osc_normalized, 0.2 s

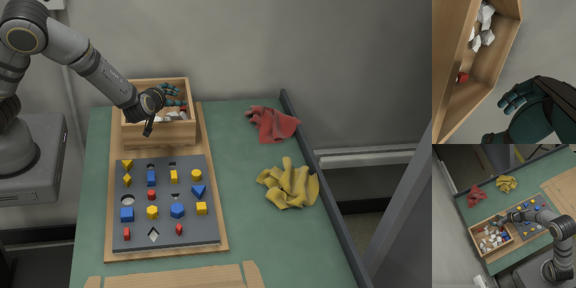R 509 151 158, 83 33 -45, -35 93 3, 40, tips 13 13 105, 18 65 105, 3 65 106. Base. Camera 421 -851 897, 15 72 -67, 99 -16 5

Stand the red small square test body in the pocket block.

[0.022, 0.173, -0.055, -0.012, 0.109, -0.173, 0.01, 0.000, 0.000, 0.000, 0.000, 0.000, 0.000, 0.000, 0.000, 0.000, 0.000, 0.000, 0.000]
